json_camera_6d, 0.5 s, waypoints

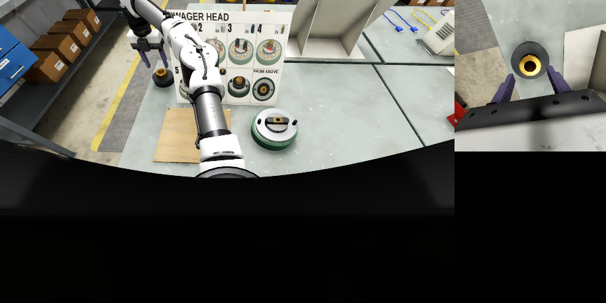R -302 -374 651, 0 45 89, 100 1 -1, 66. Base. Head 0 63. Camera 487, 0 -45 -89
{"arm": {"position": [-0.302, -0.374, 0.651], "rotation": [0.009, -0.892, 0.451, 1.000, 0.007, -0.007], "gripper": 0.066}, "base": [0.000, 0.000, 0.000], "head": [-0.001, 1.099]}

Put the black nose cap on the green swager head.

{"arm": {"position": [-0.301, -0.360, 0.692], "rotation": [0.009, -0.892, 0.451, 1.000, 0.006, -0.007], "gripper": 0.066}, "base": [0.000, 0.000, 0.000], "head": [-0.001, 1.099]}
